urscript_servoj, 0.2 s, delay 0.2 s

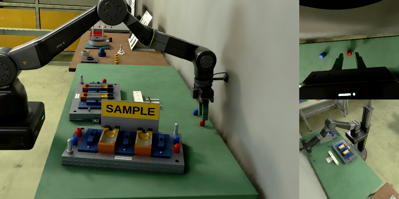R joints -1 67 40 0 66 1, 796 -48 907, 12 0 -99, 0 -100 0, 37. Torso joints 487. Base. Camera 423 -1146 1412, 13 92 -37, 99 -12 6
servoj([-0.0223, 1.1684, 0.6934, 0.0016, 1.1606, 0.0218])
rq_move(170)
set_torso([0.487])
set_base([0.000, 0.000, 0.0000])

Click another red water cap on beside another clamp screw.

servoj([-0.0260, 1.1677, 0.6942, -0.0001, 1.1588, 0.0263])
